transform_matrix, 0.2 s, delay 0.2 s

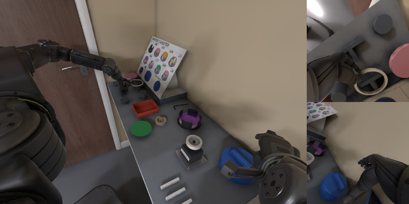R 453 -451 1041, 41 10 -91, 88 20 42, 81, tips 13 -10 103, 18 89 104, 3 90 105, -11 90 102, -24 88 86. L 586 295 903, 89 -15 -42, 42 -7 91, 0, tips 13 -30 104, 14 -45 105, 5 -37 60, -9 -34 53, -18 -33 49. Base. Camera 131 -421 1352, 56 59 -58, 72 -69 -1
right matrix: -0.222 0.885 0.410 0.453 0.975 0.200 0.096 -0.451 0.003 0.421 -0.907 1.041; gripper: 0.081; thumb: 0.013 -0.010 0.103; index: 0.018 0.089 0.104; middle: 0.003 0.090 0.105; ring: -0.011 0.090 0.102; little: -0.024 0.088 0.086
left matrix: 0.163 0.416 0.895 0.586 0.987 -0.069 -0.148 0.295 0.001 0.907 -0.421 0.903; gripper: 0.000; thumb: 0.013 -0.030 0.104; index: 0.014 -0.045 0.105; middle: 0.005 -0.037 0.060; ring: -0.009 -0.034 0.053; little: -0.018 -0.033 0.049
base: 0.000 0.000 0.000

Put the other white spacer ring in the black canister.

left matrix: 0.199 0.419 0.886 0.577 0.980 -0.091 -0.177 0.293 0.006 0.904 -0.429 0.959; thumb: 0.014 -0.037 0.102; index: 0.015 -0.038 0.103; middle: 0.005 -0.037 0.055; ring: -0.008 -0.034 0.050; little: -0.017 -0.033 0.045
